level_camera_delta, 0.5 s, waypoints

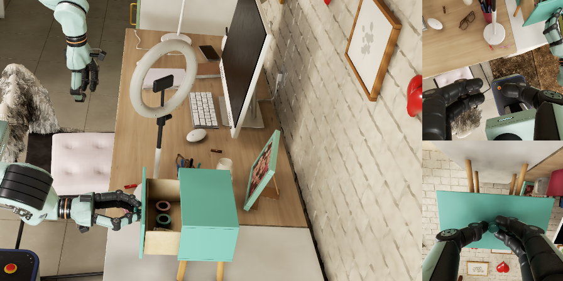R -80 1159 1228, 100 0 7, -7 0 100, 10, tips 0 -19 176, 15 14 178, -15 14 178. L -273 977 1544, 14 99 0, -13 2 -99, 32, tips 0 28 159, 15 -27 160, -15 -26 160. Camera 2082, 7 58 81, 99 -13 0

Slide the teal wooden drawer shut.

R500500500500500500490t500514495i500489496m500489496 L502501520500500500501t500500500i500501500m500500500
